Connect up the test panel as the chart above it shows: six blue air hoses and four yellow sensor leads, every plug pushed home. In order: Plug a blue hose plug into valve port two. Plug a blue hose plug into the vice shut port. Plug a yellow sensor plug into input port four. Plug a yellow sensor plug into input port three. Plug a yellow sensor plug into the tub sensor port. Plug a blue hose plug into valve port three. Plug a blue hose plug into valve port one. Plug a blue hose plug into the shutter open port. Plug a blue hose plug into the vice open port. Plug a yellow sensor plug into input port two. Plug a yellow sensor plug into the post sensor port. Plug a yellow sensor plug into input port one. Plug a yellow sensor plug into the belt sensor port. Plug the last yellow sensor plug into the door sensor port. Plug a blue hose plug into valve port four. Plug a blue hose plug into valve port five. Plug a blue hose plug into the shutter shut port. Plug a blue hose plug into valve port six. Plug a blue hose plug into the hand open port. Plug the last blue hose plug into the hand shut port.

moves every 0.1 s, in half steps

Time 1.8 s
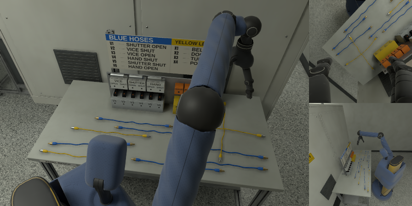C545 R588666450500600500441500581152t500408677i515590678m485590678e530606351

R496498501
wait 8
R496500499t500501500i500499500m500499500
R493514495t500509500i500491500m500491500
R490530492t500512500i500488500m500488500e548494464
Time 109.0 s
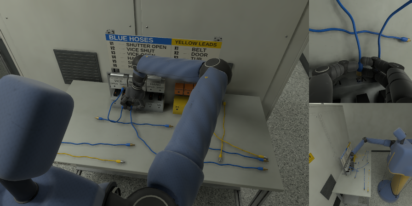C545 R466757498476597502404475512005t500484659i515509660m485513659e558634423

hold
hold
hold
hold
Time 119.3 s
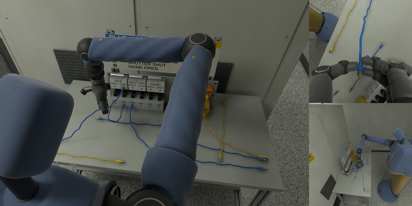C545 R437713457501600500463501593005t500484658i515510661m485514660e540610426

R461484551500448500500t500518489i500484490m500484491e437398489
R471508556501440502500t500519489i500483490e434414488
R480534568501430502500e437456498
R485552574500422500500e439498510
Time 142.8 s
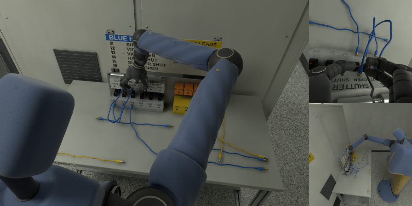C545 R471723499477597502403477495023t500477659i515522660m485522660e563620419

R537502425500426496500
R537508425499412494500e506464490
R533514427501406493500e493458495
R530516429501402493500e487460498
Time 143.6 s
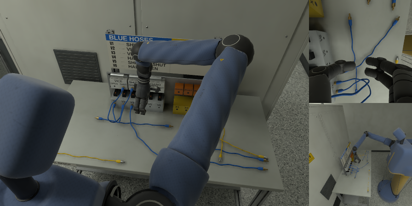C545 R487731468496599486484486402023t500477659i515522660m485522660e566605413

R531520431504404498500
R531520431504404498500
R532520433504404500500
R531522431505404502500e521476480
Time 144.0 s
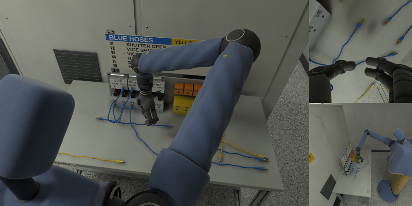C545 R494736454505599490552489416023t500477659i515522660m485522660e568598410

R532520428504404503500e530480475
R532520428502406504500e553514471
R533522430502406504500e564528467
R535522431503404505500e560516463
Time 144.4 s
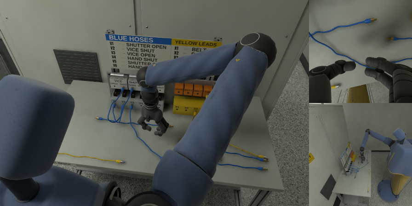C545 R502741439507600497595493470023t500477659i515522660m485522660e578598403

R534520432501404506500e556506461
R531520431498406505500e553504460
R534522429498406505500e556510456
R537524425498408505500e562518451
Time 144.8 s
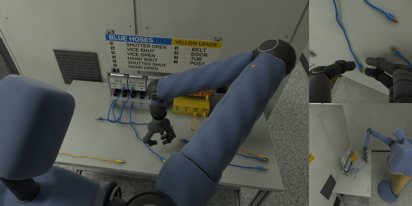C545 R509746425503600501592497539023t500477659i515522660m485522660e589598395

R537524425498422505500e575546446
R534522429497442504500e583576444
R528516446498466501500e572578452
R518512463497484499500e550564466
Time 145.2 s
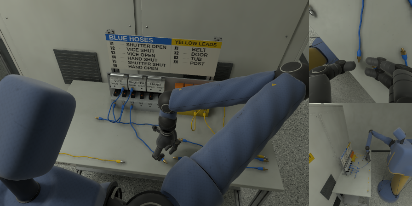C545 R516751412500600500572500570023t500477659i515522660m485522660e604610384

R506506481e528538480
R499500494
hold
R497496499502500499500
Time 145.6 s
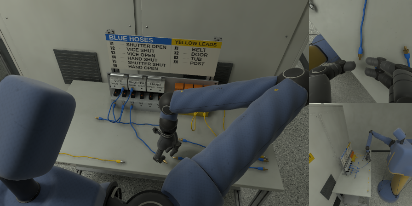C545 R517751411501600499571500570023t500477659i515522660m485522660e606615382

hold
hold
hold
hold
R495498498
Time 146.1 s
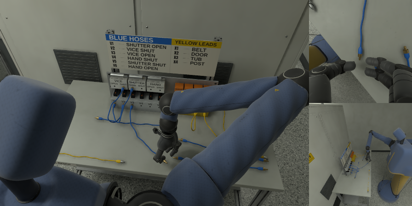C545 R517752411501600500571499570023t500477659i515522660m485522660e607615382

hold
R495496498
hold
hold
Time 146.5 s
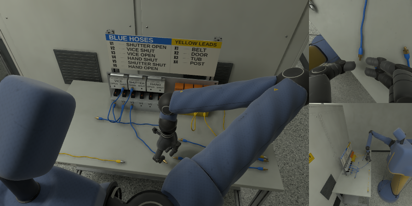C545 R516751411501600500571499570023t500477659i515522660m485522660e606614382

hold
R489512506
R482526512
R477538517
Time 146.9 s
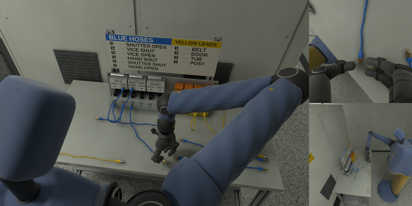C545 R514755413501600500571499570023t500477659i515522660m485522660e604616385

R477544517498500501500
R482544512
R489542506e493532513
R494532501e499520507
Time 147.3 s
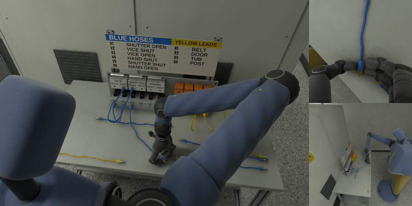C545 R511765415500600499571501570023t500477659i515522660m485522660e600623391

R496520497
R497506499
hold
hold
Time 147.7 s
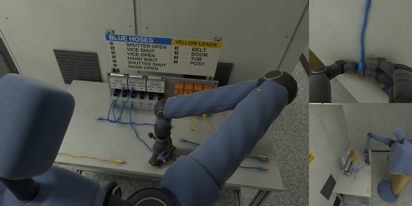C545 R511767415500600499571500571022t500477658i515521659m485521660e600624392

Rt500504501i500497501m500496501
Rt500504500i500496500
Rt500504500m500495500
Rt500504500i500495500m500495500
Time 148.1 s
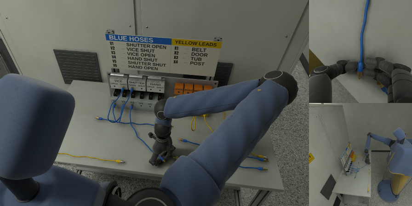C545 R511767415500600499571500571015t500481658i515518659m485517660e600624392

Rm500495500
Rt500499500i500496500m500499500
Rt500497500i500496500m500501500
Ri500496500
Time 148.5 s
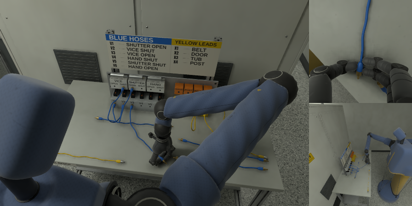C545 R511767415500600499571500571012t500481658i515513659m485516659e600625392

Ri500496501
Ri500496501
Ri500496501
Ri500496501
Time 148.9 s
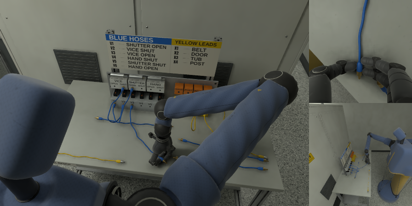C545 R511767415500600499571500570011t500479658i515510660m485516660e600625392

Rt500501500i500501500
Rt500508497i500496497m500495498
Rt500516493i500490494m500489495
Rt500520489i500485491m500485492
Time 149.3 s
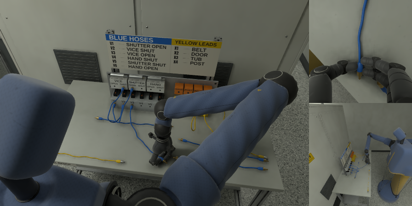C545 R511767415500600499571500570007t500483657i515509659m485515659e600625392

hold
Rm500485493
Ri500484492
hold
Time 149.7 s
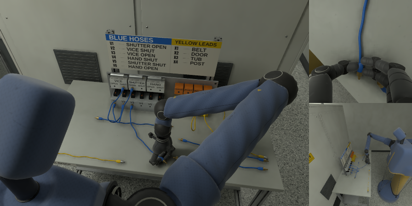C545 R511767415500600499571500571005t500484657i515509659m485514659e600625392

Rt500517490m500485492
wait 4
R496498497
R496496497
R496482497500502500500
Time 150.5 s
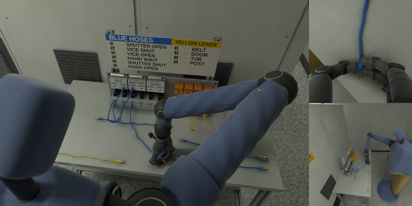C545 R511767415500600499571500570005t500485657i515509660m485514659e600624392

R494462501500504500500t500516491m500486493
R482442517500518500500t500513493i500487492m500488494
R469430535500534500500t500512494i500487493m500489495
R455422552500550500500t500514492i500486492m500487493e468454520
